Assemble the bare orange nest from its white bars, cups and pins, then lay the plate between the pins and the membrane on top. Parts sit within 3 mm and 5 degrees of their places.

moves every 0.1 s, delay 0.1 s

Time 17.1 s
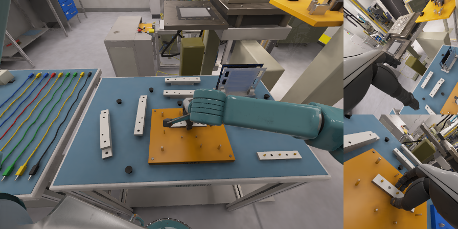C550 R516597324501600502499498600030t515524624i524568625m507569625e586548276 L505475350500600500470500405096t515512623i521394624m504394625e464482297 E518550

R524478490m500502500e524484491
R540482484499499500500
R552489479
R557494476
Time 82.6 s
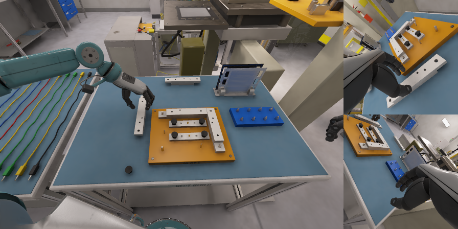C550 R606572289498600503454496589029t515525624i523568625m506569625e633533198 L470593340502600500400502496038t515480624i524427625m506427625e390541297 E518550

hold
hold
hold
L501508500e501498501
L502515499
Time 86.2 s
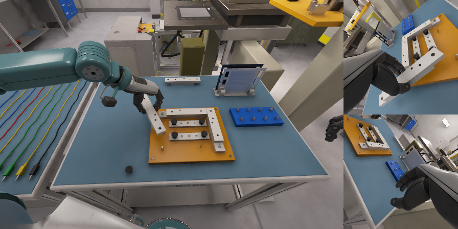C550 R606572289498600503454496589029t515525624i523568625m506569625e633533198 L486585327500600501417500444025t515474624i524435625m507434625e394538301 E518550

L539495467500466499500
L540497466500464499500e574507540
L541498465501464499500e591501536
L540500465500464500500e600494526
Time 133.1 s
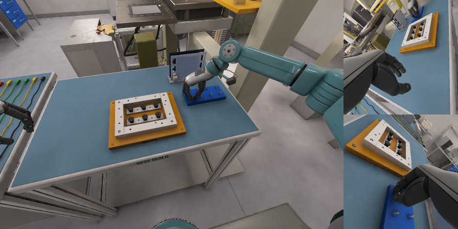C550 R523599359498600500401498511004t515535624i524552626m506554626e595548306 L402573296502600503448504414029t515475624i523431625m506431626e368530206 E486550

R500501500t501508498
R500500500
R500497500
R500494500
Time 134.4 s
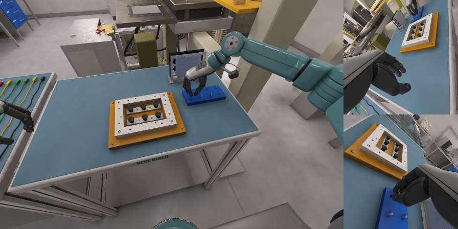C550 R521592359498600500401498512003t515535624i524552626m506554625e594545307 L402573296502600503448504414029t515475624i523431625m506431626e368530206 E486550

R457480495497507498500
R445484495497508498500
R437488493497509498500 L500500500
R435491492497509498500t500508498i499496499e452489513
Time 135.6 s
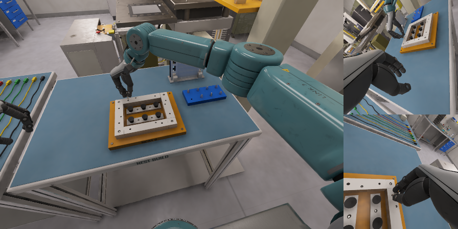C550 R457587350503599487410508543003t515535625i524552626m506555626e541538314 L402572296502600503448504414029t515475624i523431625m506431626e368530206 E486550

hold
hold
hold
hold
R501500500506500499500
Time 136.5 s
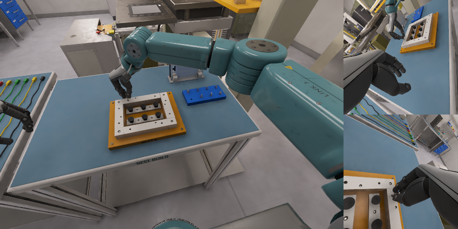C550 R457587350504600497410505543003t515535625i524552626m506555626e544536314 L402572296502600503448504414029t515475624i523431625m506431626e368530206 E486550

hold
R500500500
R499502499
R499505499501500500500
R500507499
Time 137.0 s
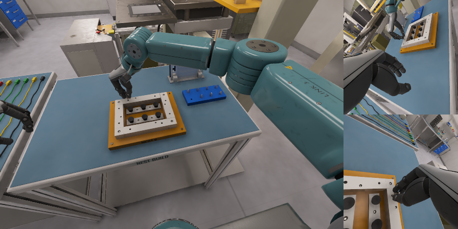C550 R457588350504600497410505544003t515535625i524552626m506555626e544536314 L402572296502600503448504414029t515475624i523431625m506431626e368530206 E486550

R500508500
R500508500
R499506500
hold
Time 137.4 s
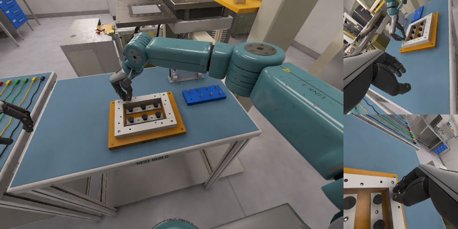C550 R457591350504600498410505544003t515535625i524552626m506555626e544538314 L402572296502600503448504414029t515475624i523431625m506431626e368530206 E486550

hold
R500500500
hold
Rt500506498i499497499m500497499
R500499500t500502500i500499500m500499500
Rt500499500i500501500m500501500
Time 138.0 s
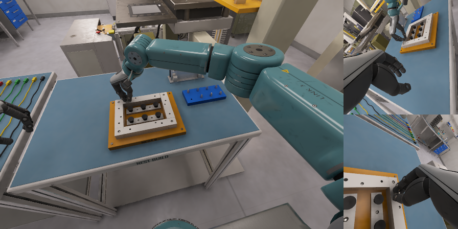C550 R457591350504600498410504544003t515535625i524552626m506555626e544538314 L402572296502600503448504414029t515475624i523431625m506431626e368530206 E486550

Rt500499500i500501500m500501500
R500499500t500498500i500505501m500502500
Rt500498500i500505501m500503500
R501499500t501495499i500507499m500506499
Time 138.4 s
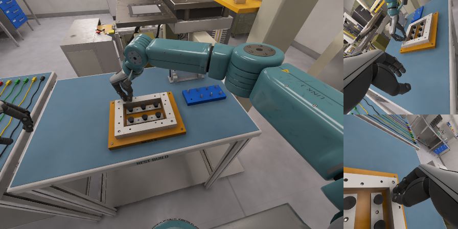C550 R456591350504600498410504544007t514532625i524552626m506557626e544538314 L402572296502600503448504414029t515475624i523431625m506431626e368530206 E486550

R501496500t501494499i500515499m500508499
R502490500t501497500i500513500
R510480501500498500500i500508500
R523472503500495501500t500501500
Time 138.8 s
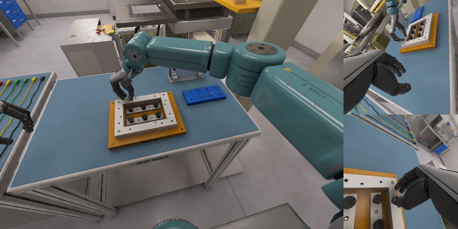C550 R457588350504600498410504543022t515528624i523565626m506565625e546536315 L402572296502600503448504414029t515475624i523431625m506431626e368530206 E486550

R541477506500494501500
R556486508501493501500e554495503
R563495509500492501500e557500499
R564499510500492501500e554505495
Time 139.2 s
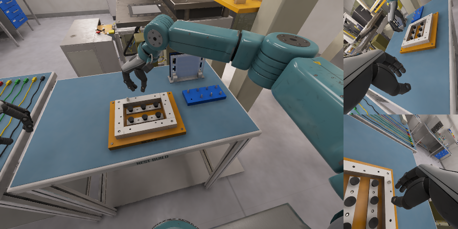C550 R476579353502600500406502535022t515529624i523565625m506565625e567534316 L402572296502600503448504414029t515475624i523431625m506431626e368530206 E486550

R564503511499493501500e551508491
R565505511499493501500e547508488
R565509511500493501500e543510486
R563512510500493501500e538510484
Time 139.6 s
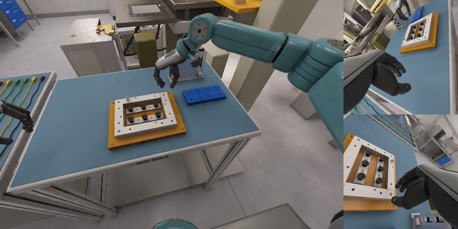C550 R504581357500600500403500524022t515529624i523565625m506565625e588537311 L402572296502600503448504414029t515475624i523431625m506431626e368530206 E486550

R562515509499493501500e533510484
R559516508500493501500e528509485
R545519505500493500500
R528519503500495500500
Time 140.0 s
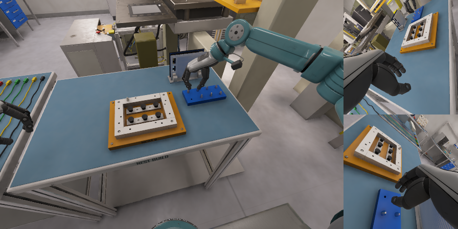C550 R529587361498600501401498514022t515529624i523565625m506565625e600542305 L402572296502600503448504414029t515475624i523431625m506431626e368530206 E486550

R512512501500497500500
hold
R500500500
hold
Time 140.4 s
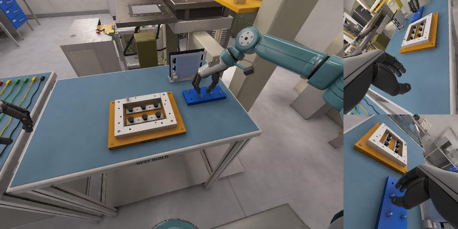C550 R534591361498600500401498510022t515529624i523565625m506565625e600543304 L402572296502600503448504414029t515475624i523431625m506431626e368530206 E486550

R500502500
R499509501
R498516501
R498517500
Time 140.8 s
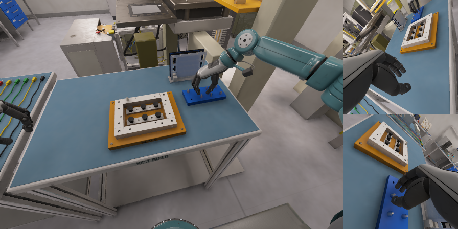C550 R534595361498600500401498510022t515529624i523565625m506565625e600545304 L402572296502600503448504414029t515475624i523431625m506431626e368530206 E486550

R499514499500501500500
R500508499
hold
hold
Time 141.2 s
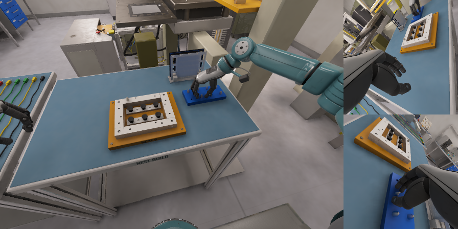C550 R534598361498600500401498511021t515529624i523565625m506565625e600546304 L402572296502600503448504414029t515475624i523431625m506431626e368530206 E486550

Rt500502500i500497500m500498500
Rt500504500i500495500m500495500
Ri500495500
Rt500504500i500494500m500495500
Rt500504500i500494500m500495500
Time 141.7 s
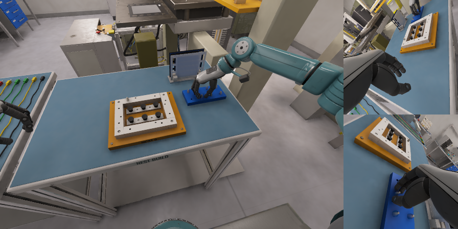C550 R534598361498600500401498511014t515531624i523559626m506560625e600546304 L402572296502600503448504414029t515475624i523431625m506431626e368530206 E486550

Rt500505500i500494500m500495500
Rt500505500i500494500m500495500
Rt500505500i500495500m500495500
Rt500502499i500498499m500499499
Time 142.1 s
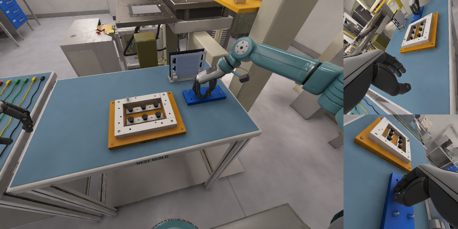C550 R534598361498600500401498511005t515534625i524553626m506555626e600546304 L402572296502600503448504414029t515475624i523431625m506431626e368530206 E486550

Rt501506498i499497498m500498498
Rt501509497i499497498m500497498
Rt501508498
Rt501508498
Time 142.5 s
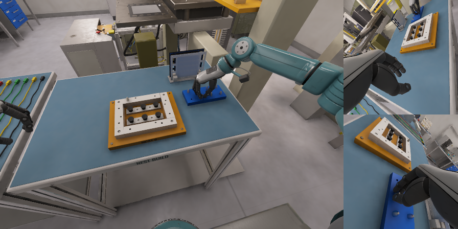C550 R534598361498600500401498511004t515535624i524553625m506555625e600546304 L402572296502600503448504414029t515475624i523431625m506431626e368530206 E486550

hold
R499500500
R499499500
R499495500
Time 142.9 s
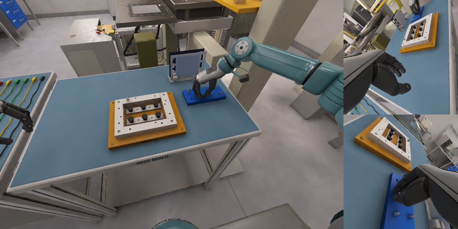C550 R533598361498600500401498511004t515536624i524553625m507556625e600546304 L402572296502600503448504414029t515475624i523431625m506431626e368530206 E486550

R500491500
R500487501
R499485501
R499489501
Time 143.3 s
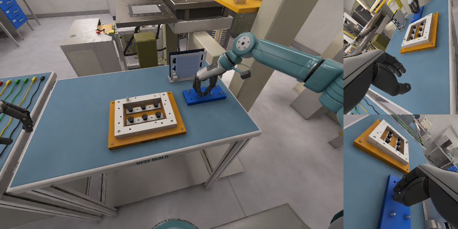C550 R533593361498600500401498511004t516536624i524553625m507556625e600544304 L402572296502600503448504414029t515475624i523431625m506431626e368530206 E486550

hold
hold
hold
R489491498500498500500t500507498m499495498
R475482497500497499500e486490509
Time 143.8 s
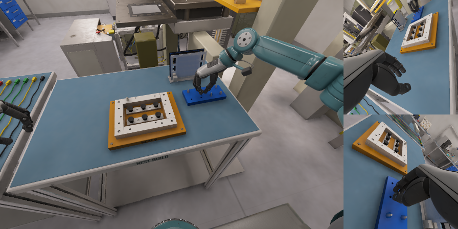C550 R533592361498600500401498511004t516536624i524553625m507556625e600544304 L402572296502600503448504414029t515475624i523431625m506431626e368530206 E486550

R458480496501496499500e476487515
R445483495501495499500
R439488495501494499500
R437491495501494499500
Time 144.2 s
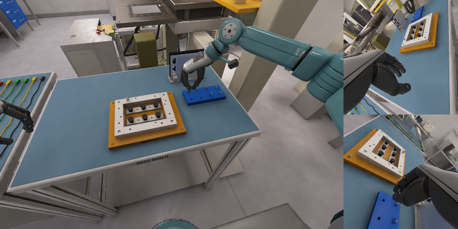C550 R513584359500600501400500504003t515536624i524553625m506555625e585540312 L402572296502600503448504414029t515475624i523431625m506431626e368530206 E486550

R438495494501494499500
R441499494501495500500e452496509
R456509495501496500500
R473515496501496500500
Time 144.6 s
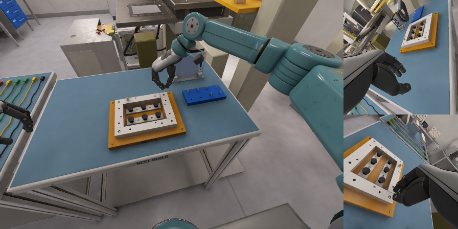C550 R488583357501600502400501496003t515536624i524553625m506555625e565539316 L402572296502600503448504414029t515475624i523431625m506431626e368530206 E486550

R488512498
hold
hold
hold
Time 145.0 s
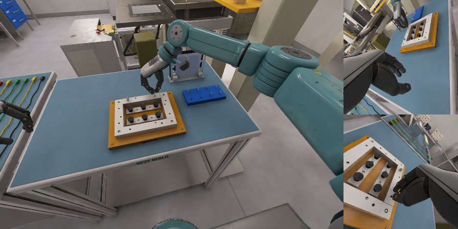C550 R483587356501600503400501493003t515536624i524553625m506555625e562540316 L402572296502600503448504414029t515475624i523431625m506431626e368530206 E486550

R501501500
R502502500
hold
Rt499507498
hold
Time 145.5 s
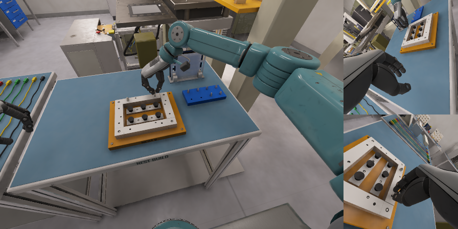C550 R484587356501600503400501493003t515536624i524553625m506555625e563541316 L402572296502600503448504414029t515475624i523431625m506431626e368530206 E486550

hold
R500503499
R499506499
R499508500
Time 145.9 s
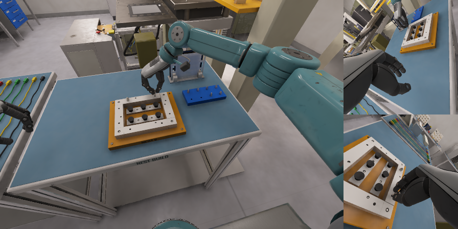C550 R484588356501600503400501493003t515536624i524553625m506555625e563541316 L402572296502600503448504414029t515475624i523431625m506431626e368530206 E486550

R500508500
R500507500
R500506500
hold
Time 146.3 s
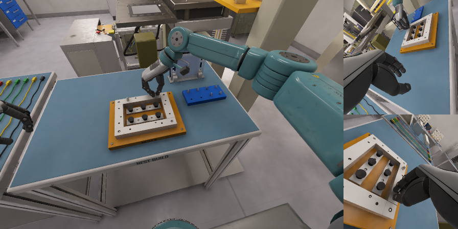C550 R484591356501600503400501493003t515536624i524553625m506555625e563543316 L402572296502600503448504414029t515475624i523431625m506431626e368530206 E486550

R500501500
hold
hold
R500499500t499503499i500498500m500498499
Rt501500500i500500501m500499500
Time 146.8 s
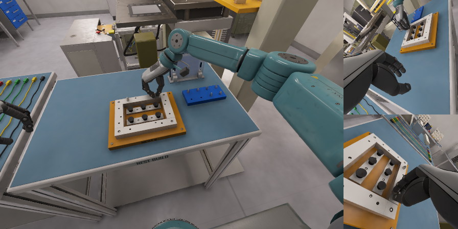C550 R484592356501600503400501493003t515536624i524553626m506555625e563543315 L402572296502600503448504414029t515475624i523431625m506431626e368530206 E486550

R500499500t500499500i500501500m500501500
Rt500499500i500503500m500502500
Rt500498500m500503500
R500499501t500497500i500503500m500503500
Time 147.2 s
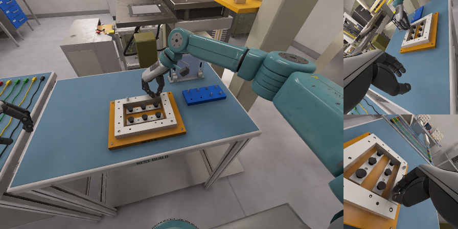C550 R484591356501600503400501493008t515534624i524555626m506557626e563543316 L402572296502600503448504414029t515475624i523431625m506431626e368530206 E486550

R501496500t500493500i500510500m500508500
R501491500t500496500
R506481501
R514475502499500501500m501501500
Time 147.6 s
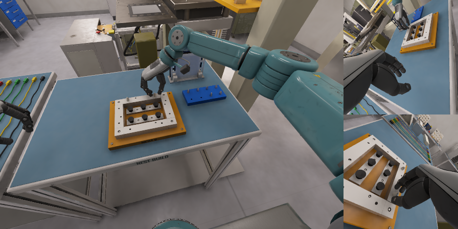C550 R484588356501600503400501493021t515529624i524564626m506565626e563542316 L402572296502600503448504414029t515475624i523431625m506431626e368530206 E486550

R534482505e526491499
R553495509e539497495
R562503509499500500500e543503491
R562504508e541504489
